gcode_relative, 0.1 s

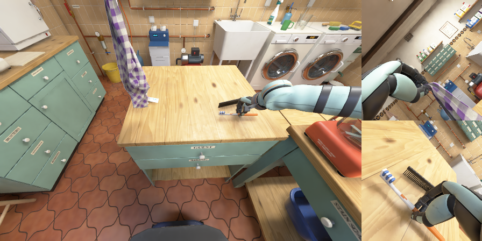R 590 -302 849, 0 0 -100, 100 0 0, 6, tips 13 29 104, 17 48 105, 3 47 105. L 584 140 1256, 71 -7 -70, -70 7 -71, 0, tips 12 -40 101, 19 -49 105, 4 -50 104. Base. Head -3 34. Camera 217 -5 1248, 65 -4 -76, -5 -100 1

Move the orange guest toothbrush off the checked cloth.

T1 G91 G1 X-1.2 Y-2.6 Z-2.6 A0.0 B0.0 C0.0 S0.0
T2 G91 G1 X0.0 Y0.0 Z0.0 A0.0 B0.0 C0.0 S0.4
